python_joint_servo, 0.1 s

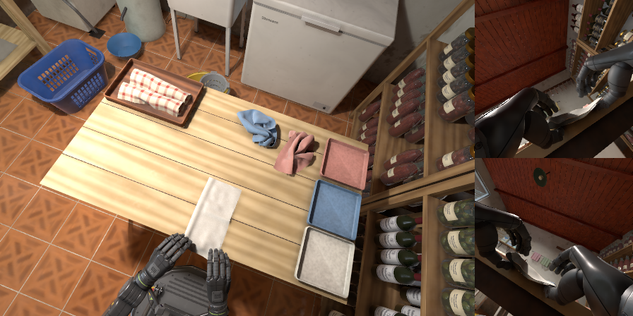R joints 25 41 -89 109 -95 -68 122, 372 -49 15, 87 38 -31, 28 12 95, 29, tips 15 25 124, 21 69 126, 4 70 125, -13 70 122, -27 72 109. L joints -25 1 -14 110 -27 26 23, 373 48 15, 87 -38 -31, -28 14 -95, 32, tips 15 -23 124, 21 -70 125, 4 -70 125, -13 -70 122, -27 -72 109. Torso joints 329. Base. Camera 385 -48 858, 39 5 -92, 34 -93 9
right.servo_j([0.442, 0.713, -1.557, 1.909, -1.656, -1.180, 2.123])
right.gripper.move(0.029)
right.move_thumb(0.015, 0.025, 0.124)
right.move_index(0.021, 0.069, 0.126)
right.move_middle(0.004, 0.070, 0.125)
right.move_ring(-0.013, 0.070, 0.122)
right.move_little(-0.027, 0.072, 0.109)
left.servo_j([-0.428, 0.022, -0.250, 1.914, -0.480, 0.456, 0.401])
left.gripper.move(0.032)
left.move_thumb(0.015, -0.023, 0.124)
left.move_index(0.021, -0.070, 0.125)
left.move_middle(0.004, -0.070, 0.125)
left.move_ring(-0.013, -0.070, 0.122)
left.move_little(-0.027, -0.072, 0.109)
torso.move(0.329)
base.move(0.000, 0.000, 0.000)

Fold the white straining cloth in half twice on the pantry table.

right.gripper.move(0.021)
right.move_thumb(0.015, 0.028, 0.124)
right.move_index(0.021, 0.063, 0.126)
right.move_middle(0.004, 0.065, 0.125)
right.move_ring(-0.013, 0.064, 0.122)
right.move_little(-0.027, 0.067, 0.109)
left.gripper.move(0.025)
left.move_thumb(0.015, -0.026, 0.124)
left.move_index(0.021, -0.065, 0.125)
left.move_middle(0.004, -0.067, 0.125)
left.move_ring(-0.013, -0.064, 0.122)
left.move_little(-0.027, -0.067, 0.109)
